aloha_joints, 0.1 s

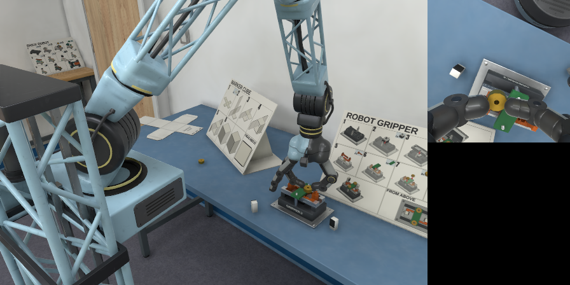R joints 56 38 31 123 -40 28 -97, 525 -264 128, 1 0 -100, -23 97 0, 17, tips 0 -23 159, 30 96 176, 0 17 161, -30 96 176. Torso joints 580. Base. Camera -289 -628 717, 67 60 -44, 64 -77 -6
[0.969, 0.660, 0.538, 2.155, -0.706, 0.491, -1.692, 0.11, 0.000, -0.023, 0.159, 0.030, 0.096, 0.176, 0.000, 0.017, 0.161, -0.030, 0.096, 0.176, 0.580, 0.000, 0.000, 0.000]

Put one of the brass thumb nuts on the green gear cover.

[1.035, 0.701, 0.642, 2.156, -0.812, 0.529, -2.009, 0.01, 0.000, -0.012, 0.153, 0.030, 0.095, 0.176, 0.000, -0.001, 0.151, -0.030, 0.096, 0.176, 0.580, 0.000, 0.000, 0.000]
